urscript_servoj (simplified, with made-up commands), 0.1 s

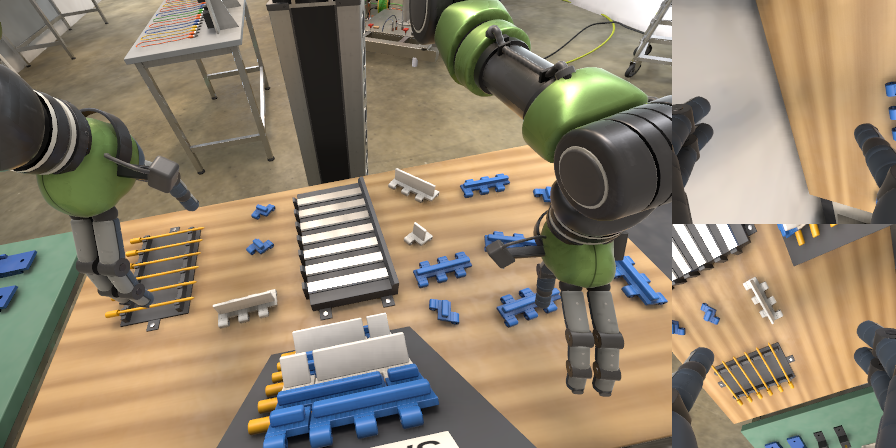R joints -16 74 2 11 -115 17, 683 -28 309, 0 0 -100, 100 0 0, 115, tips 0 -67 146, 12 65 147, -12 65 147. L joints 18 35 58 -13 -103 -18, 687 440 185, 45 15 -88, -89 6 -45, 116, tips 0 67 146, 12 -66 147, -12 -66 147. Torso joints 793. Base. Camera 856 229 576, -62 -17 -77, -15 98 -10
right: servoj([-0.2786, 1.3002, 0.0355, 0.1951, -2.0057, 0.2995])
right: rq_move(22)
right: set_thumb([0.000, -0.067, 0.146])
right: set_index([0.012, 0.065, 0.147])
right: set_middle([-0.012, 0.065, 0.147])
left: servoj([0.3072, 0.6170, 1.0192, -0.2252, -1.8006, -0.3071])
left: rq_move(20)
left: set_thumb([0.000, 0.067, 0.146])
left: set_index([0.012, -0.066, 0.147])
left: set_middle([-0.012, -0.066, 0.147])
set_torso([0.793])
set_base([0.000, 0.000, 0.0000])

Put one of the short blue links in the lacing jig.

right: servoj([-0.2785, 1.3206, -0.0076, 0.1918, -1.9766, 0.2936])
right: rq_move(55)
right: set_thumb([0.000, -0.057, 0.145])
right: set_index([0.012, 0.055, 0.146])
right: set_middle([-0.012, 0.055, 0.146])
left: servoj([0.2971, 0.5964, 1.0499, -0.2389, -1.8017, -0.3492])
left: rq_move(56)
left: set_thumb([0.000, 0.056, 0.146])
left: set_index([0.012, -0.055, 0.147])
left: set_middle([-0.012, -0.055, 0.147])
